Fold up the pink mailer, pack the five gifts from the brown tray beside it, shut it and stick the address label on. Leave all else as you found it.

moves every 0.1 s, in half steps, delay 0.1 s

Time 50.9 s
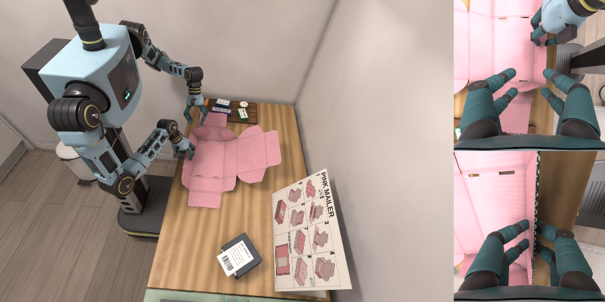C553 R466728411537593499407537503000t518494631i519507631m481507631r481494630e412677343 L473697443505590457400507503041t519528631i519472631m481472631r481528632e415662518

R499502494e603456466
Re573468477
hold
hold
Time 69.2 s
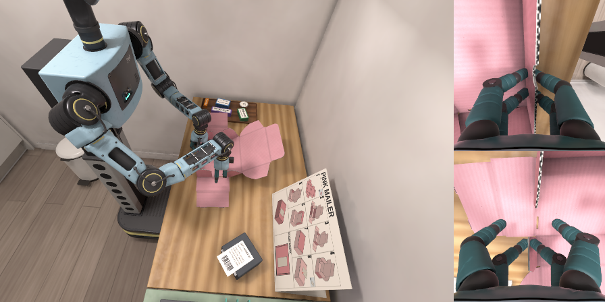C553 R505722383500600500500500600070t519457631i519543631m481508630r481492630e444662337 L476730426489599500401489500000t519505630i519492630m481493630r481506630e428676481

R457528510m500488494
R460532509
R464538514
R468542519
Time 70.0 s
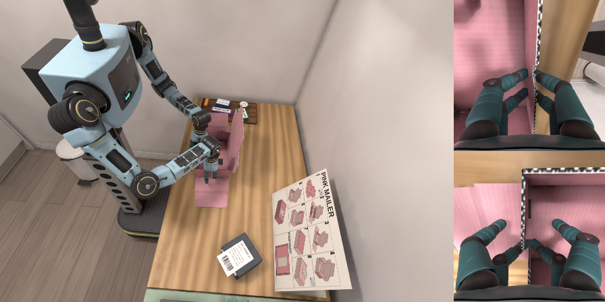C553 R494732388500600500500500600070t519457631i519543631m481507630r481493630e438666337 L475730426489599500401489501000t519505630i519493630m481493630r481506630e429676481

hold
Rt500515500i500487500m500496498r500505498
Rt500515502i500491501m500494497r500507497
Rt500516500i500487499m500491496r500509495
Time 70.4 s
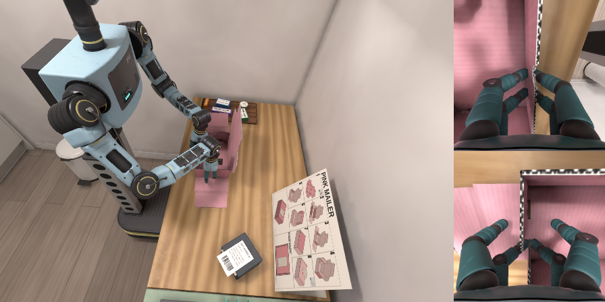C553 R494732388500600500500500600052t519467632i519536632m481508630r481493630e438667337 L475730426489599500401489501000t519505630i519493630m481493630r481506630e429676481

Rt500515499i500487498m500488494r500511494
Rt500516498i500487498r500512494
Rt500515498i500488498
R497500501t500514497i500489498
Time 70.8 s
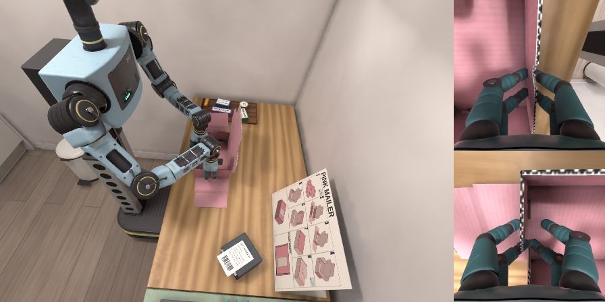C553 R494732388500600500500500600025t519483631i519524630m481507630r481493630e438667337 L475730426489599500401489501000t519505630i519493630m481493630r481506630e429676481

Rt500514497i500490498
hold
hold
hold
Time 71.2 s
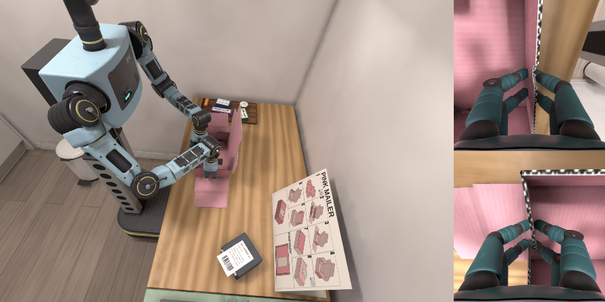C553 R494732388500600500500500600001t519497628i519514628m481507630r481493630e438667337 L475730426489599500401489501000t519505630i519493630m481493630r481506630e429676481

Rt499504498i500491498m500497499r500504499
Rt499505497m500494498r500506498
Rt499507496m500492497r500509497
Rt500509495m500490496r500510496
Rt500511495r500511496 Lt500486492i500517491m500516492r500481489
Rt501512494m500489495r500512494 Lt500498499i500503499m500503499r500497499
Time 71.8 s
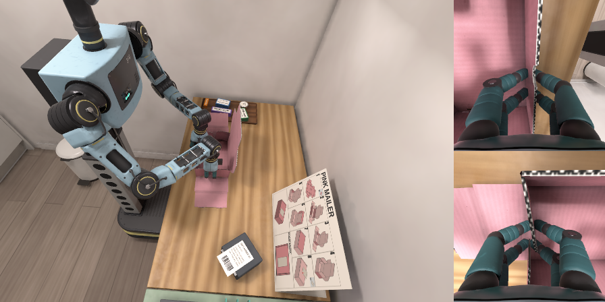C553 R494732388500600500500500600000t518499628i519513629m481507630r481493630e438667337 L475730426489599500401489501000t519505630i519493630m481493630r481506630e429676481

Lt500502500i500498500m500498500r500502500
Lt500503500i500496500m500496500r500504500
Lt500508500i500492500m500492500r500508500
R497498501 Lt500517499i500483500m500483500r500516499
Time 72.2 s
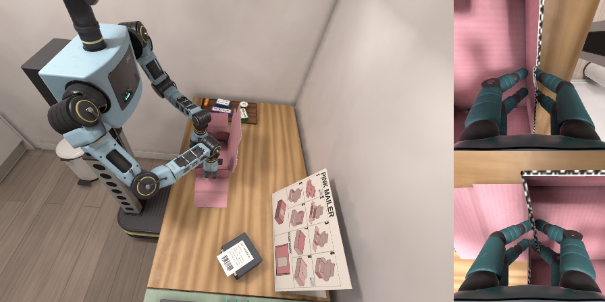C553 R494732388500600500500500600000t519501627i519515630m481507630r481493630e438667337 L476730426489599500401489501003t519509631i519490630m481490630r481509631e429676481

L497500501t500515500i500488501m500488501r500513500
Lt500508500
hold
hold
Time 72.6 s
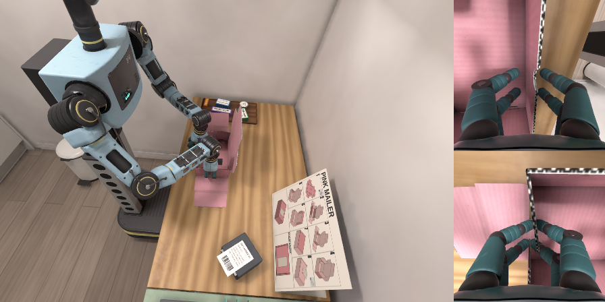C553 R494732388500600500500500600000t519501627i519515630m481507630r481493630e437667336 L476730426489599500401489500030t519523631i519477631m481477631r481523631e429676481

hold
R500502500
L500480500
L507430500
L511388512494506498500
L509378540480520491500
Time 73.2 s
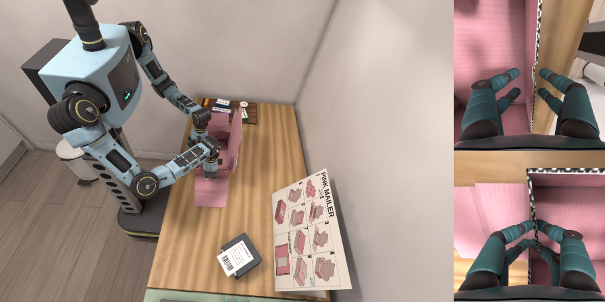C553 R494732388500600500500500600000t519501627i519515630m481507630r481493630e438667337 L476724425490599500401490500030t519523631i519477631m481477631r481523631e429676481

L502394572466534486500
R499502502 L498414595456546482500
R498504503 L498426605451552479500
R497506501 L499434608454558476500
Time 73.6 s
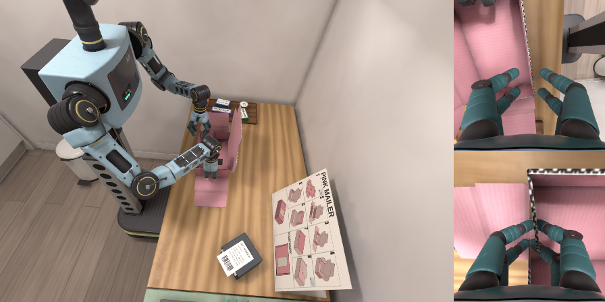C553 R494732388500600500500500600000t519501627i519515630m481507630r481493630e438667337 L477707436496598482402500520030t519523631i519477631m481477631r481523631e426674493

L505444607456560472500
R498506499 L513456606463562470500
L522470607469564467500
L532482606474564463500
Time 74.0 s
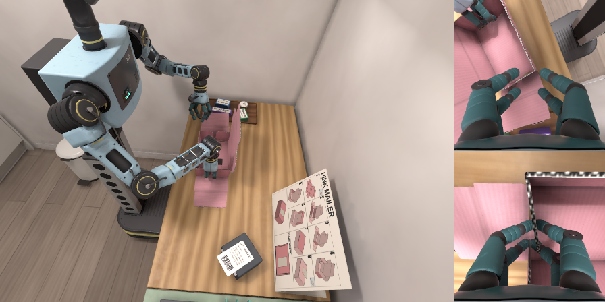C553 R494732388500600500500500600000t519501627i519515630m481507630r481493630e438667337 L478698453501591459416522549030t519523631i519477631m481477631r481523631e415666513

L536490607478564461500
L537494605481564460500
L537496605482564459500e496474524
L538498604482564459500e509482516
